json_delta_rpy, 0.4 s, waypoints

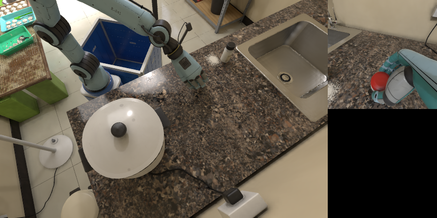R 257 650 55, -33 33 -88, 71 71 0, 55, tips 18 18 148, 25 90 149, 5 91 149, -14 87 145, -33 89 130. Camera 713 623 649, -39 -13 -91, -26 96 -3

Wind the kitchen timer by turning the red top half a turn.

{"arm": {"position": {"x": -0.8, "y": -0.7, "z": -10.5}, "rotation": {"roll": 0.0, "pitch": 0.0, "yaw": -1.5}, "grip": 0.34, "thumb": {"thumb_x": 2.0, "thumb_y": 31.0, "thumb_z": -6.0}, "index": {"index_x": -1.0, "index_y": -20.0, "index_z": -4.0}, "middle": {"middle_x": 0.0, "middle_y": -13.0, "middle_z": -3.0}, "ring": {"ring_x": 0.0, "ring_y": -4.0, "ring_z": 0.0}, "little": {"little_x": 0.0, "little_y": -3.0, "little_z": 0.0}}}
